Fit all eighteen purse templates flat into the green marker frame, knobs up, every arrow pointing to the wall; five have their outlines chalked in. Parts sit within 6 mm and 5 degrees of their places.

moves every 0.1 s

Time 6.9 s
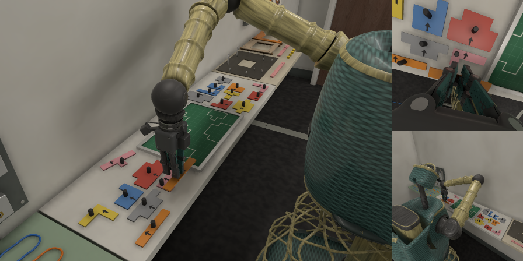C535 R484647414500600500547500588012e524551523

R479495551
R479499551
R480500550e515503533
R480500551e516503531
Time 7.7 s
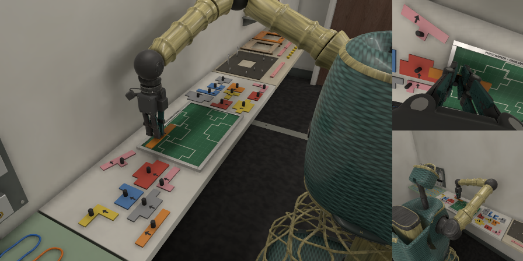C535 R466645458501600500547500588012e537556552

R484507540
R488509531
R493509517
R497507507
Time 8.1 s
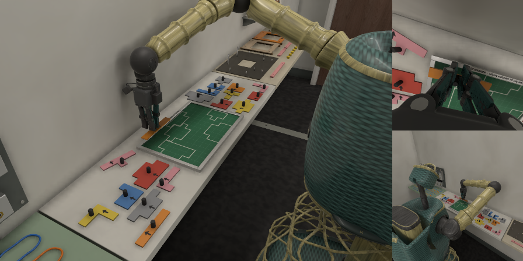C535 R460648474501600500547499588012e540560558

R499504502
hold
hold
R500500499
hold
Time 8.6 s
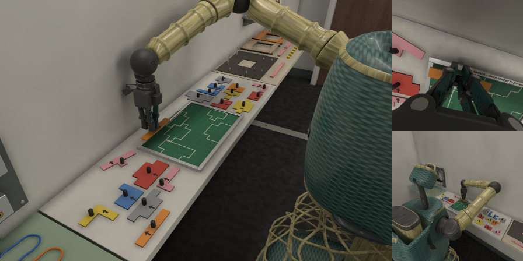C535 R459650475500600501547499588012e540560558

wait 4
R500499499
hold
hold
hold
R501509499
R502518499
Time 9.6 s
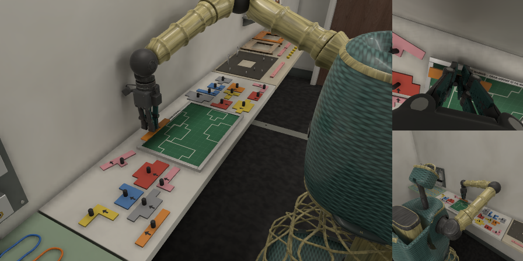C535 R459651474500600501547499588012e539561558

R501518499
R500512500
R499506500
R498503500
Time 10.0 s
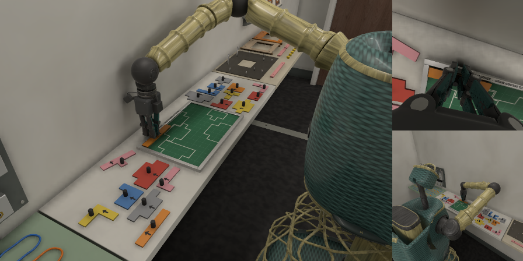C535 R459657474500600501547499588012e538563558

R499502499
R500502499
hold
hold
R500500500
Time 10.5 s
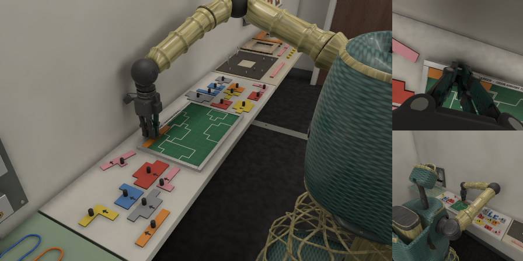C535 R459657474500600501547499588012e538564558

hold
hold
R500500500500500500514
R500500500500500500509
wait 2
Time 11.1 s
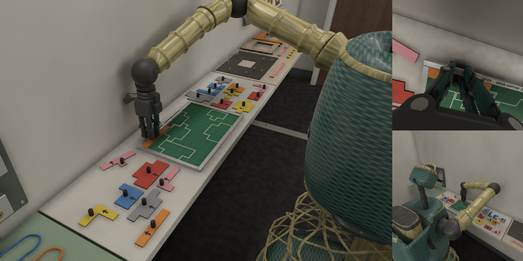C535 R459658474500600501547499588021e538564558

R500496499500500500507
R500488499
R499479495
R498472488
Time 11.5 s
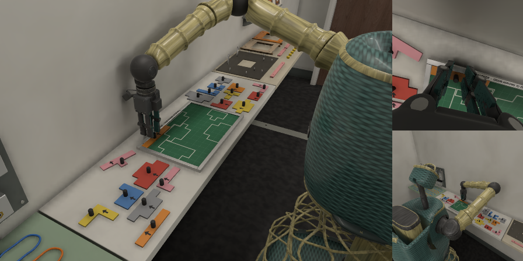C535 R459653474500600501547499588028e538562558

R496474475
R493484460
R490494449
R490499447
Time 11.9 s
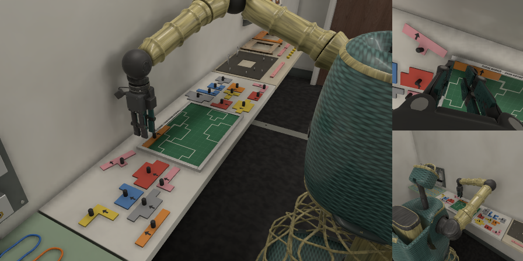C535 R456645458501600501547499588028e532558546

R491500448
R491500448
R490500447
R490500447
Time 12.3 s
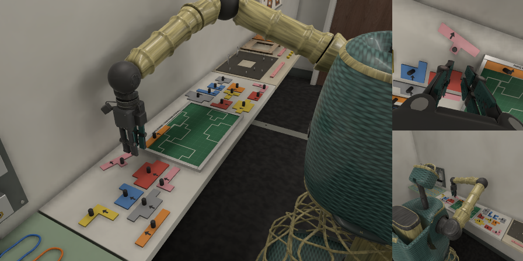C535 R452645435501600501547499588028e522559528

R491501448
R491503449
R491506453e487505458
R493511461
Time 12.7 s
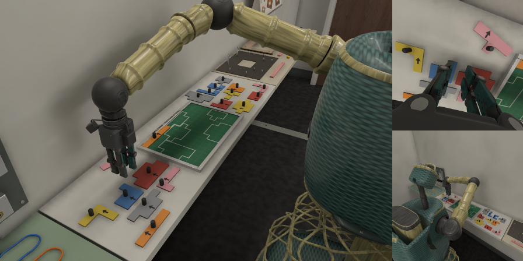C535 R448647413501600501547499588028e516562509

R495512473
R497512486
R499508495
R500504499
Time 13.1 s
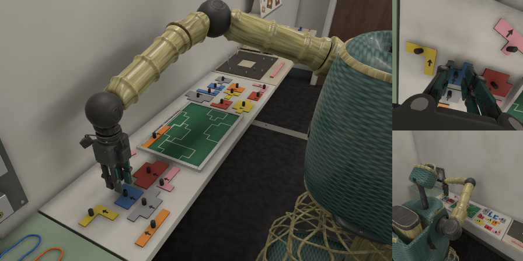C535 R447651405501600501547499588028e513565501

hold
R500500500
hold
hold
R500507501
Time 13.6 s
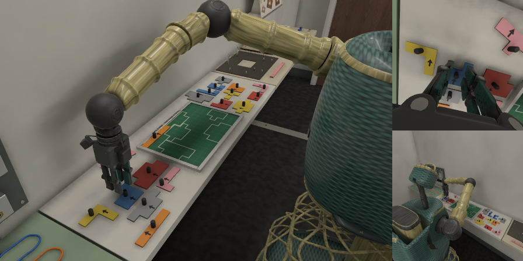C535 R447652405500600501547499588028e513565501

R500515501500500500496
R500516500
R500512500
R501506500
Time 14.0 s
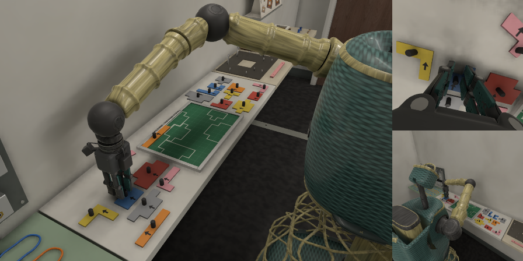C535 R447658406500600501547499588024e512568501

hold
R500500500
R500500500500500501483
hold
hold
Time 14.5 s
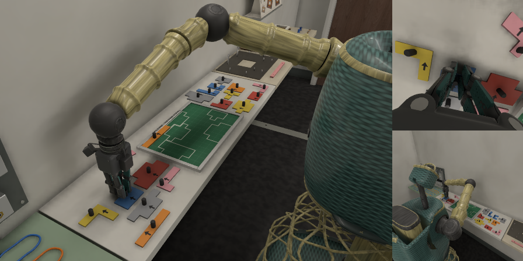C535 R447658406499600501547500588012e512568501

hold
R500498500
R500491500
R501482501
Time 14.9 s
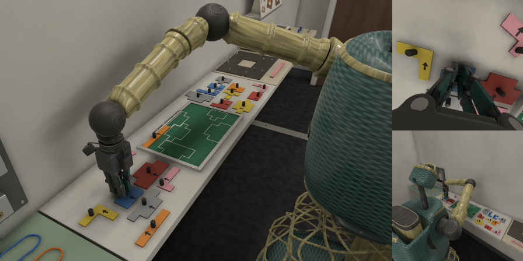C535 R447657406499600501547500588012e512568502

R505472505
R512467511
R523474523
R532485534500500499500
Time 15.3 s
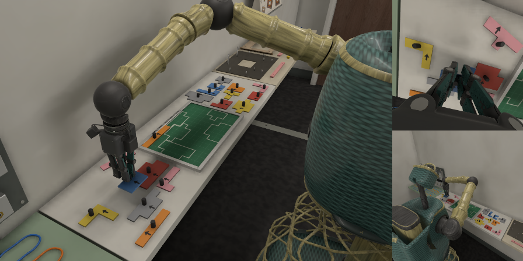C535 R452645411499600501547500588012e516559509

R538494539e519483545
R539498540e521484545
R539500539e522488544
R539500539e523490543
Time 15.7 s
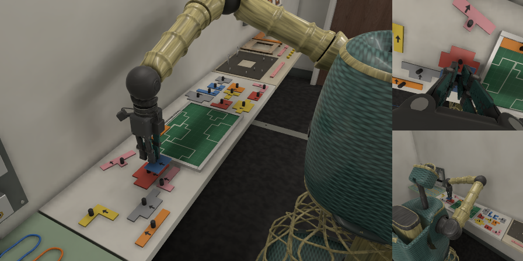C535 R468643428499600500547500588012e525553529

R539500540e525491543
R539500540
R539501540
R539501540
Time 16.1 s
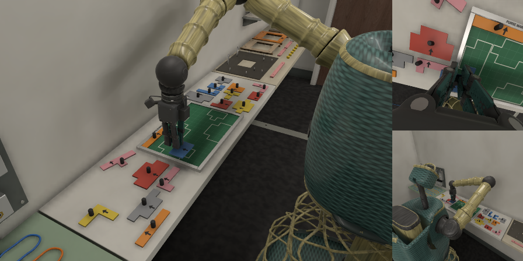C535 R483643443499600500547500588012e537549548

R538502539
R536504538
R531508532
R524511524
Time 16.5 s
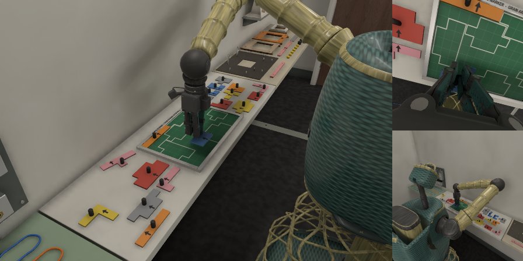C535 R500645461499600500547500588012e550548564

R514510513
R506508506
hold
R500502500
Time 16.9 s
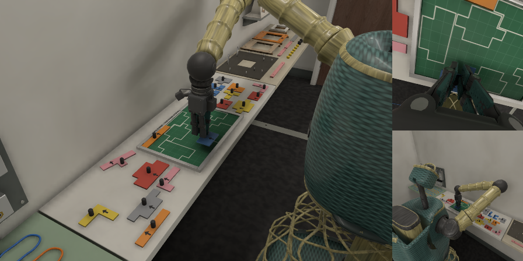C535 R504648465500600500547500588012e552550567

hold
hold
hold
R500510500
